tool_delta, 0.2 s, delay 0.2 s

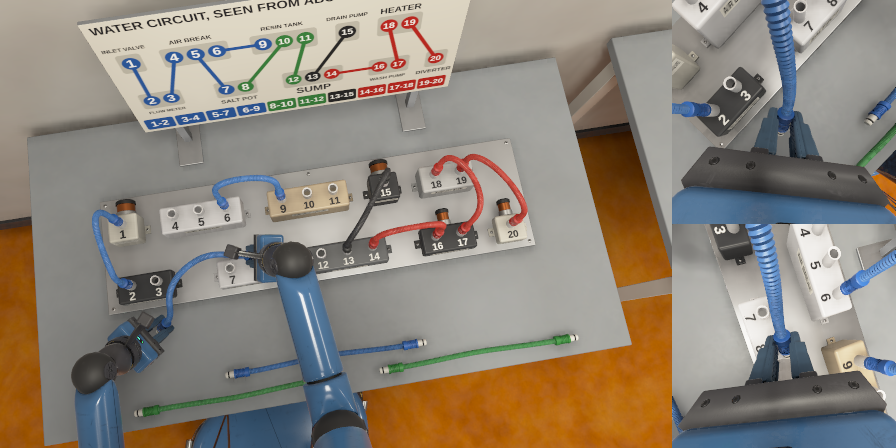R -175 1241 195, -44 88 19, 0 -22 98, 20. L -370 1259 43, 26 88 40, 68 13 -73, 20. Base. Camera 1361, 0 98 21, 100 0 0

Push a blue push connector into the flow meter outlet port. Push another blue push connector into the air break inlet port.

R565533524488524519480 L519468501512524485480 B500500500
